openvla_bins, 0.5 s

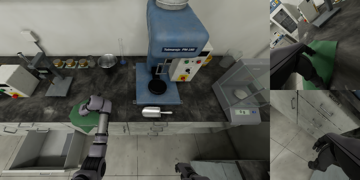R 270 521 631, 0 85 53, 0 -53 85, 41, tips 15 19 124, 23 75 125, 5 75 125, -11 40 66, -27 38 59. L -331 158 771, 0 54 84, 100 5 -3, 96, tips 15 13 123, 26 -104 125, 5 -106 125, -11 -40 66, -27 -38 60. Base. Head 0 57. Camera 1570, 0 -54 -84

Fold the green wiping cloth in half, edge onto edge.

128 128 128 128 128 128 111 128 128 128 128 128 128 128 128 128 128 128 128 128 128 128 123 147 116 128 128 128 255 128 128 128 128 128 128 128 127 128 128 128 128 128 128 128 128 128 128 128 128
